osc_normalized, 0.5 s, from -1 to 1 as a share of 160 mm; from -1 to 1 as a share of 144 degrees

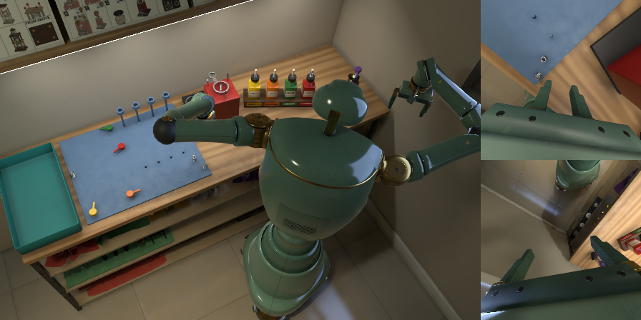R 397 -261 1186, 0 0 -100, 0 100 0, 110. L 170 491 946, 0 0 -100, 98 -19 0, 36. Base. Camera -859 38 2451, 53 15 -83, 32 -95 4

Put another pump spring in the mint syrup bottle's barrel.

[0.000, 0.000, 0.000, 0.000, 0.000, 0.000, -1.00, -0.407, -0.147, -0.378, 0.000, 0.000, 0.024, 0.35, 0.000, 0.000, 0.000]
